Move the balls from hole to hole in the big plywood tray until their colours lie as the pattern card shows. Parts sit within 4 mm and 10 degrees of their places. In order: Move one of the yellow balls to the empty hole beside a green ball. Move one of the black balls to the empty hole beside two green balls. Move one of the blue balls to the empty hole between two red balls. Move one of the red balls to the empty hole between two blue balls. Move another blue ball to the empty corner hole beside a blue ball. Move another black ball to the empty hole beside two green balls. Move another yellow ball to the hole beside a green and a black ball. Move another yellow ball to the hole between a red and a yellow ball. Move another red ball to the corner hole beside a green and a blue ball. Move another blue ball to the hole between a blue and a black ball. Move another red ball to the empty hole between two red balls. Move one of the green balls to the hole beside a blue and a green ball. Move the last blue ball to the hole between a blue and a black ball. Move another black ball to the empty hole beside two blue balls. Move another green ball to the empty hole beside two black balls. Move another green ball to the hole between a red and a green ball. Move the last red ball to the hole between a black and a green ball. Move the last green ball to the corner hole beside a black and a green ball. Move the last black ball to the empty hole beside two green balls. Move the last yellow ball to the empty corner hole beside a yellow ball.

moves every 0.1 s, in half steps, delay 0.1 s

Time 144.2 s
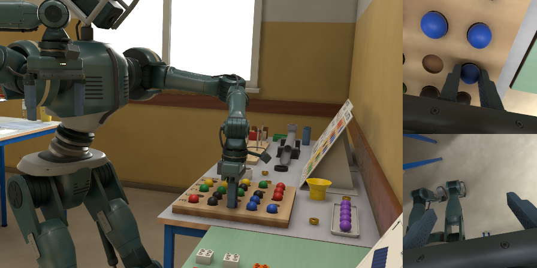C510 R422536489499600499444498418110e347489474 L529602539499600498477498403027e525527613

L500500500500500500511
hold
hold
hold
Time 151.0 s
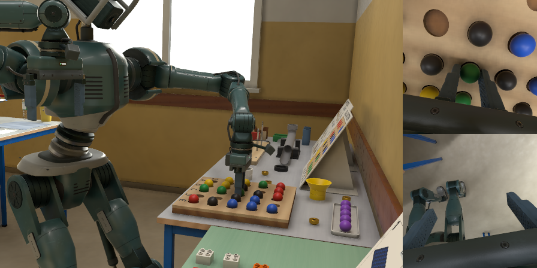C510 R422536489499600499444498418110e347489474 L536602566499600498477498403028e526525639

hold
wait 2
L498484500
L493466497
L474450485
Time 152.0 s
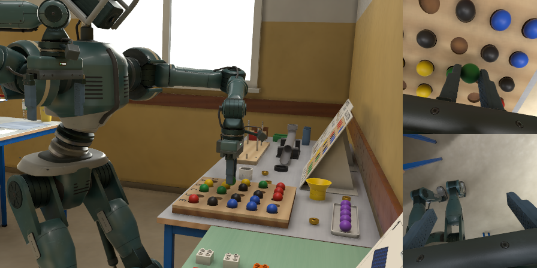C510 R422535489499600499444498418110e347489474 L527591561499600498477498403027e527520636

L469548482
L487540495
L498526499
L502512500
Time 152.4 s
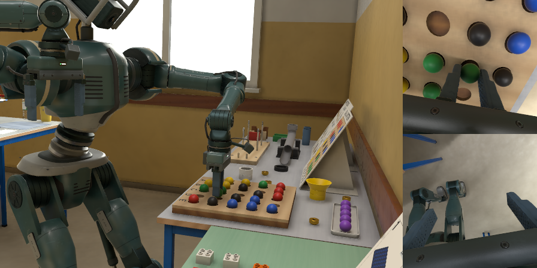C510 R422536489499600499444498417110e347489474 L519600556499600498477498403027e527525629

hold
L500500500
hold
L500500500500500500514
L500500500500500500511
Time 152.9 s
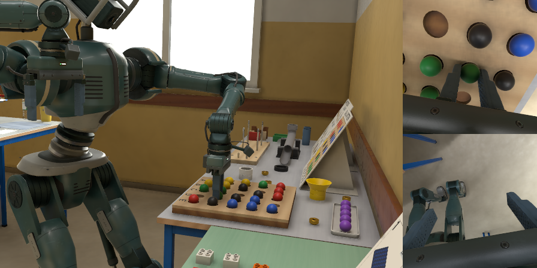C510 R422536489499600499444498417110e347489474 L520602556499600498477497403027e527525629

hold
hold
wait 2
L501478504500500500505
L505456513
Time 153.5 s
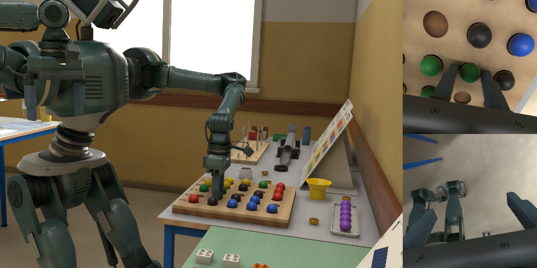C510 R422536489499600499444498418110e347489474 L519602556499600498477497403038e527525629

L512458544
L516472570
L514492562
L509508539
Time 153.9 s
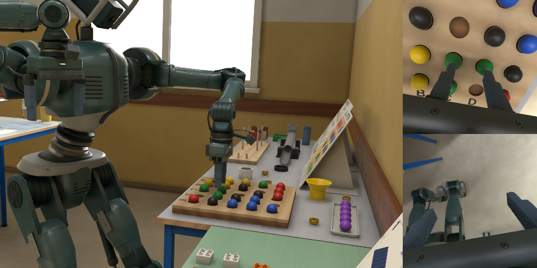C510 R422536489499600499444498417110e347489474 L522594565499600498477497403043e527521639

L504512518
hold
hold
hold
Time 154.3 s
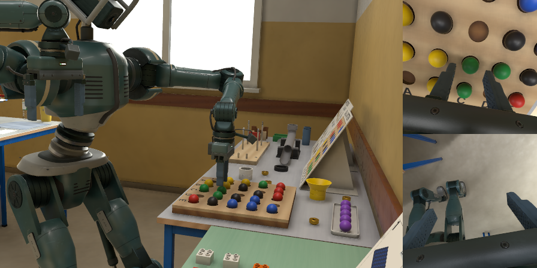C510 R422536489499600499444498418110e347489474 L523595570499600498477497403043e526522645

L500520498
L500536498
L500534498
L500522500500500500460
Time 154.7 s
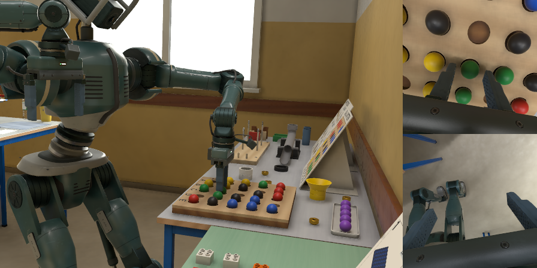C510 R422536489499600499444498418110e347489474 L523600570499600498477498403043e526523644

L500508500500500500460
L500500498500500500460
L500498498500500500466
hold
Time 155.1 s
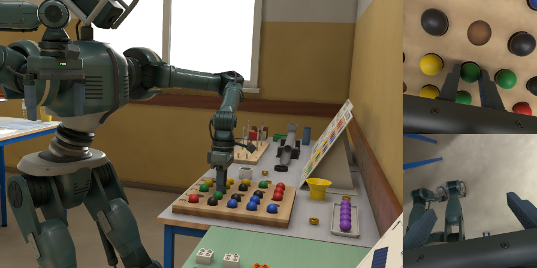C510 R422536489499600499444498418110e347489474 L523602570499600498477498403028e526525643

hold
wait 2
L500486500
L495468497
L474452484e504476491
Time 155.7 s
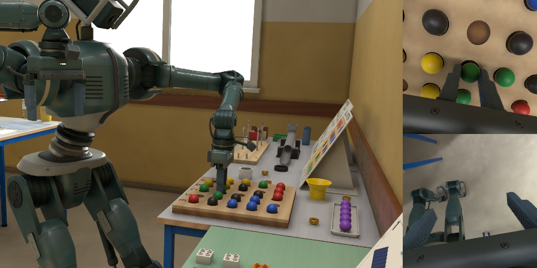C510 R422536489499600499444498418110e347489474 L523600570499600498477498403027e526524643

L450448471e507474468
L434474462
L429510461
L448536471
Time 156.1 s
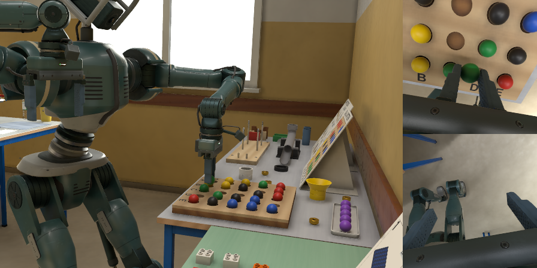C510 R422536489499600499443498418110e347489474 L511592563499600498477498403027e527520637

L472546486
L489540496
L498526499
L500514500
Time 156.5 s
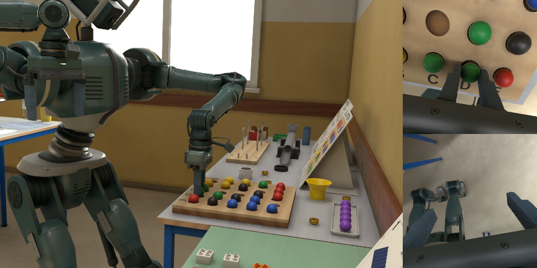C510 R422535489499600499444498418110e347489474 L506601560499600498477498403027e527525629

hold
hold
hold
L500500500500500500515
L500500500500500500511
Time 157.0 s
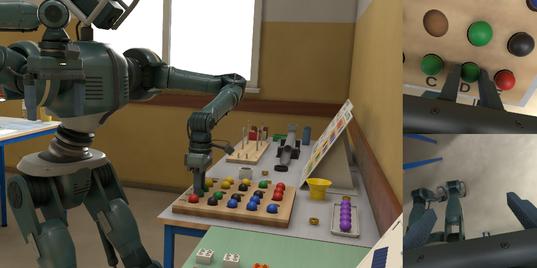C510 R422536489499600499444498418110e347489474 L506602560499600498477498403027e527526629

hold
hold
hold
hold
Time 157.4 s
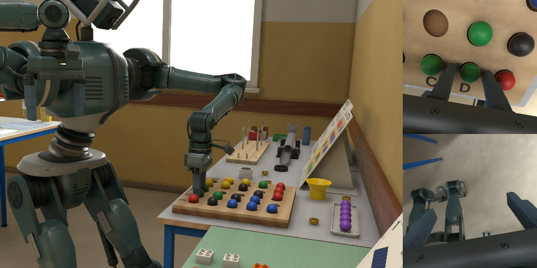C510 R422536489499600499444498418110e347489474 L506602560499600498477498403042e527526629

hold
hold
L500478498500500500505
L497456488
L488454458
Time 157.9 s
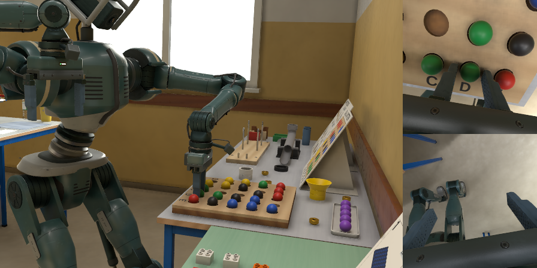C510 R422536489499600499444498418110e347489474 L506600560499600498477498403041e527526629

L480470433
L482492439
L489508463
L496510484
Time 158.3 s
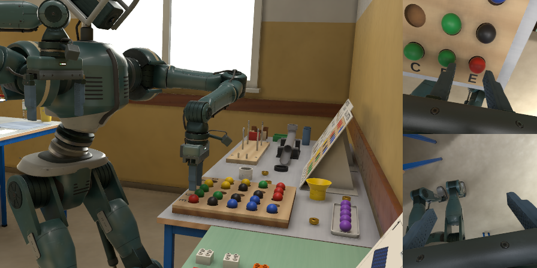C510 R422536489499600499444498418110e347489474 L503594549499600498477498403043e526523618

hold
hold
hold
L500522500
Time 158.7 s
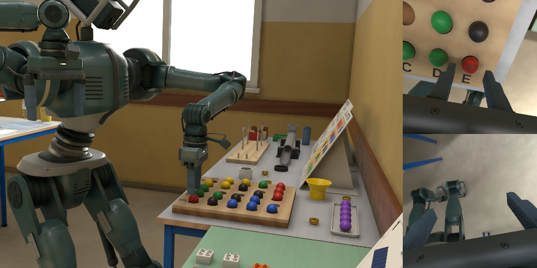C510 R422536489499600499444498418110e347489474 L502595547499600498477498403043e526524616

L501542498
L501538498e496514493
L500520500498500500460e500500498
L498506500498500500460
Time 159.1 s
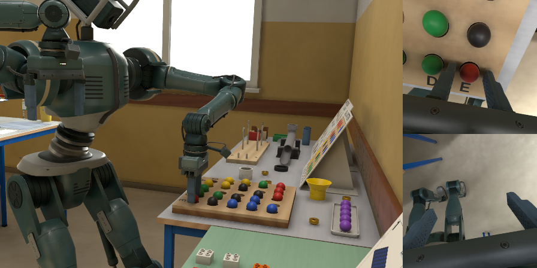C510 R422535489499600499444498417110e347489474 L502601546498600498477498403043e525527615

L498500500500500500462
hold
hold
hold
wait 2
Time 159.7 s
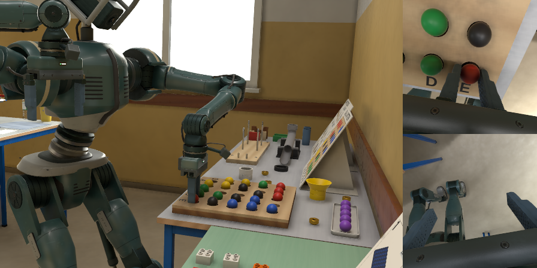C510 R422536489499600499444498418110e347489474 L502602547498600498477497403028e526527615

L502482500
L507464504
L531452519
L557452534
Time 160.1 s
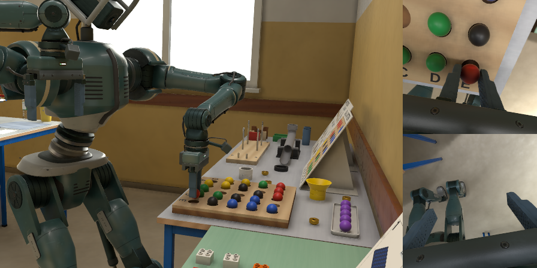C510 R422536489499600499444498418110e347489474 L503597547499600497477497403027e526525616

L580466545
L592488551
L595500554
L593502554
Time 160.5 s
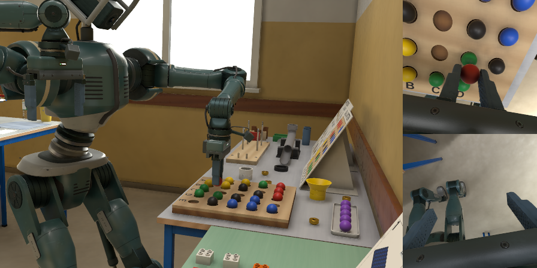C510 R422536489499600499444498417110e347489474 L521591557498600497477497403027e527520630

L597502556
L597502556
L590510553
L581520547
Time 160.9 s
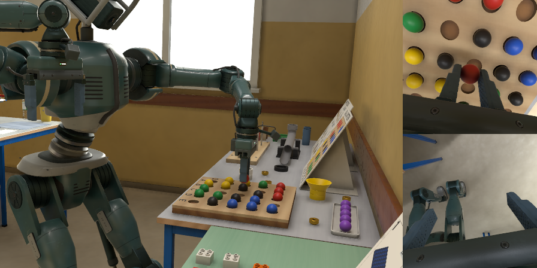C510 R422536489499600499444498418110e347489474 L542591570498600497477497403027e526520643

L559534534
L536544521
L516540509e501510494
L504526501e501504494
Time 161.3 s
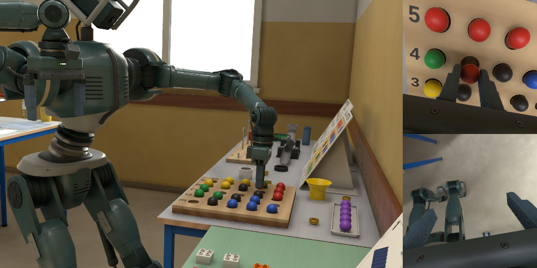C510 R422535489499600499444498418110e347489474 L553599576498600498477497403027e525523646

L500512500
hold
L500500500
hold
L500500500500500500514
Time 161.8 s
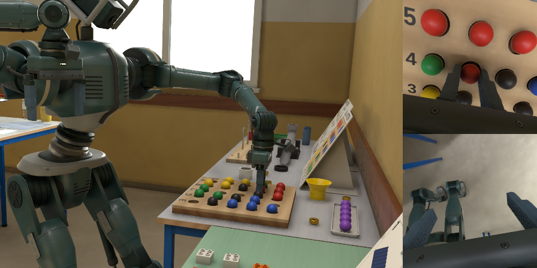C510 R422536489499600499444498417110e347489474 L554602576498600498477497403027e525524646

L500500500500500500511
hold
hold
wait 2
L500478502500500500505
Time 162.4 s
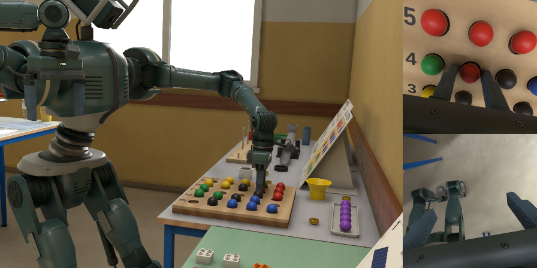C510 R422536489499600499444498418110e347489474 L554602576498600498477497403038e525524646

L505460511
L513458540
L519474565
L518492559
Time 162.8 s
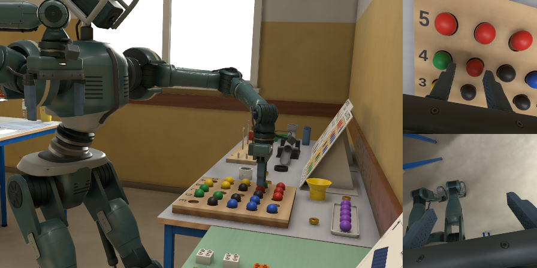C510 R422536489499600499444498418110e347489474 L555595580499600498477497403043e524521650

L511510537
L504512516
hold
L500500500
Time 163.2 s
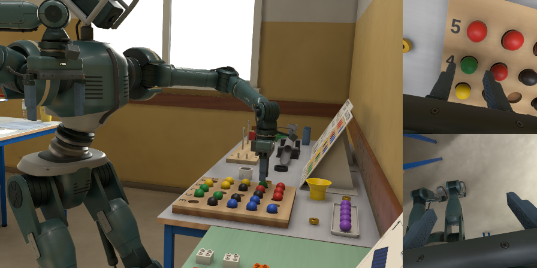C510 R422536489499600499444498418110e347489474 L557595589498600498477497403043e522521657

hold
L500502500
L502518501
L502536501
L500532502
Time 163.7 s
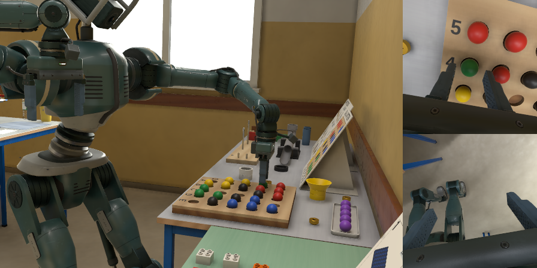C510 R422536489499600499444498418110e347489474 L558598589499600498477497403043e522522657

L498518500500500500460
L498506500500500500460
L500500500500500500460
L500498500500500500466
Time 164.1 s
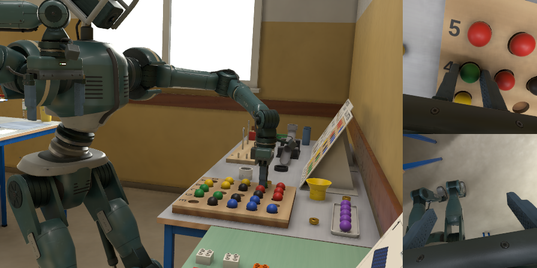C510 R422536489499600499444498418110e347489474 L558602589498600498477497403030e522523656

hold
hold
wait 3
L498484500
L493466496
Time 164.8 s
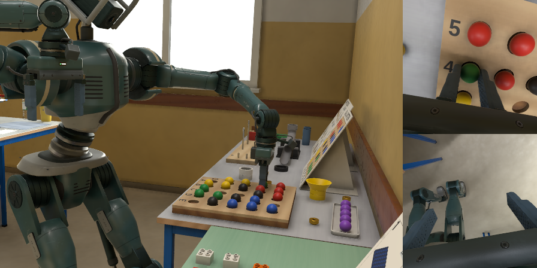C510 R422536489499600499444498418110e347489474 L558601589498600498477497403028e522523656

L475450479
L450448460e504476493
L429466443
L417488433
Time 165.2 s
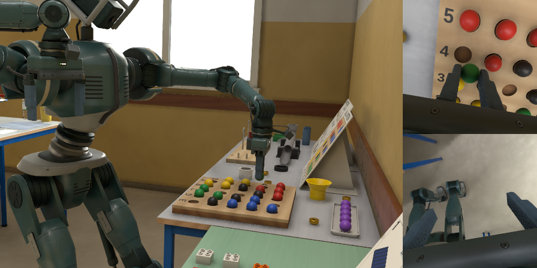C510 R422536489499600499444498418110e347489474 L552592585499600497477497403027e523520656

L414500432
L413502434
L413500436
L411500434
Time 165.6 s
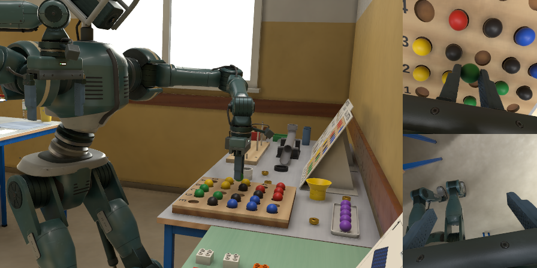C510 R422535489499600499444498418110e347489474 L533591571499600498477498403027e526520646

L415500434e508500426
L417500433e506498419
L419510435
L425524443
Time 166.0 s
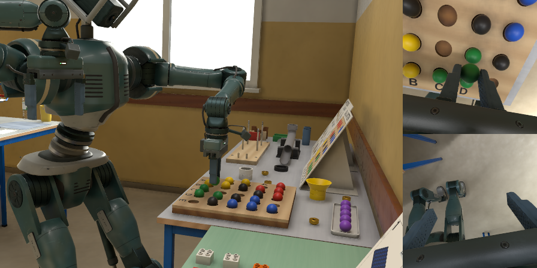C510 R422536489499600498444498418110e347488474 L515591556499600498477498403027e527520629

L447536459
L470548476
L488540491
L498526499
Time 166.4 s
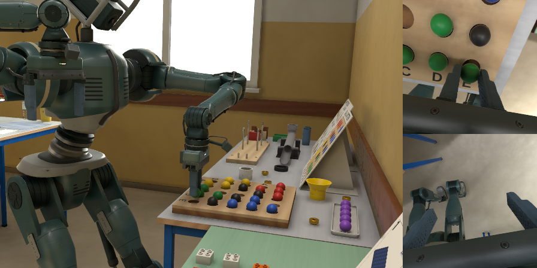C510 R422535489499600499444498418110e347489474 L503598547499600498477498403027e526526616

L500512502
L500504502
hold
hold
L500500500500500500515
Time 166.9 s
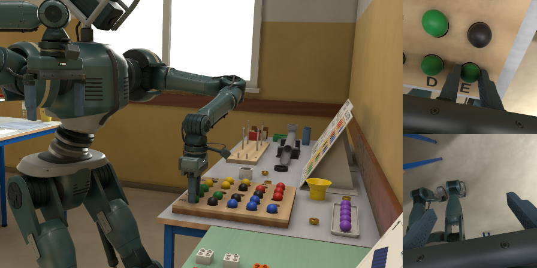C510 R422536489499600499444498418110e347489474 L502602547498600498477497403027e526527616

L500500500500500500511
hold
hold
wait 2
L504478499500500500505
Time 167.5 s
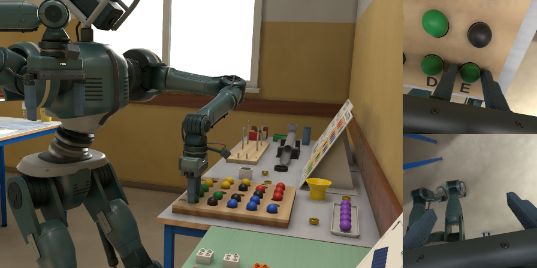C510 R422536489499600499444498418110e347489474 L502602547498600498477497403038e526527616

L514458497
L542456488
L566470483
L560492486
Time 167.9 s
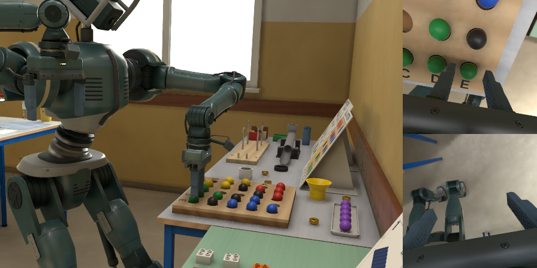C510 R422535489499600499444498418110e347489474 L506595546498600497477497403043e526524617

L537510491
L515512494
hold
L500500500
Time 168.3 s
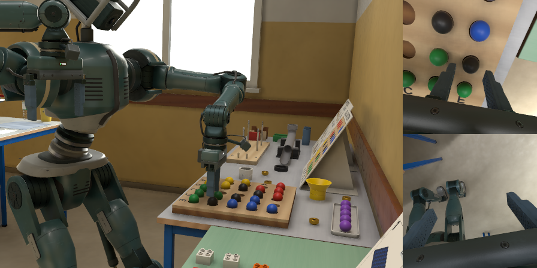C510 R422536489499600499444498418110e347489474 L515595543498600498477497403043e526524617

hold
L502502500
L502520500
L500536498
L500532498
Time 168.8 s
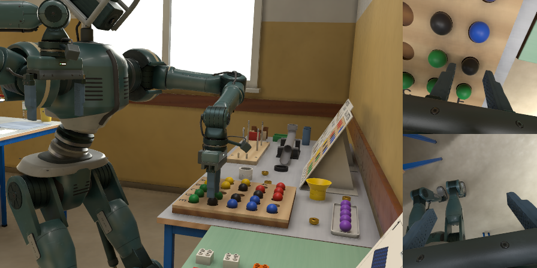C510 R422536489499600499444498418110e347489474 L516597543498600498477497403043e526525617

L500520498500500500460
L500508500500500500460
L500502500500500500460
L500498500500500500467
